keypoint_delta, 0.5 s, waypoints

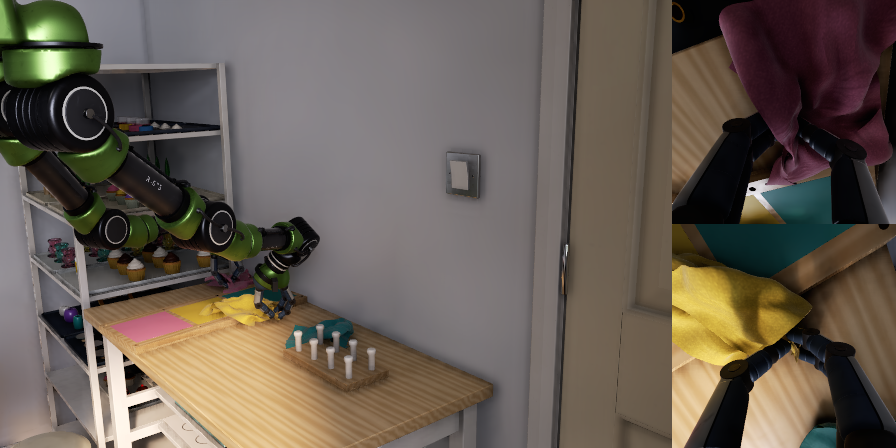R -181 582 1623, -7 94 33, 96 -3 29, 0, tips 0 -1 144, 12 10 148, -12 21 144. L -345 585 1906, 0 100 0, 97 0 25, 0, tips 0 13 143, 12 2 144, -12 2 145. Base. Camera 1383, -1 21 98, 100 3 0

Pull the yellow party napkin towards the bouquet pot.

R502501497t500530477i500467482m500487495 L500500500t500473484i500520487m500521486 B500500500
